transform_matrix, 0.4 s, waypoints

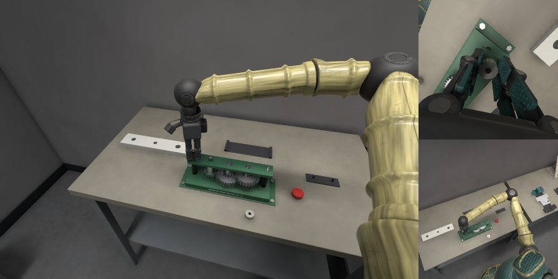R 661 -100 142, 0 0 -100, 99 -13 0, 27. Base. Head -14 40. Camera 132 -22 648, 74 -19 -65, -25 -97 0
matrix: 0.131 0.991 0.004 0.661 0.991 -0.131 -0.001 -0.100 0.000 0.004 -1.000 0.142; gripper: 0.027
base: 0.000 0.000 0.000
head: -0.253 0.703

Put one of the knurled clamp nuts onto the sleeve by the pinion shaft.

matrix: 0.833 0.554 0.005 0.661 0.554 -0.833 0.001 -0.101 0.005 0.002 -1.000 0.139; gripper: 0.000
head: -0.251 0.703
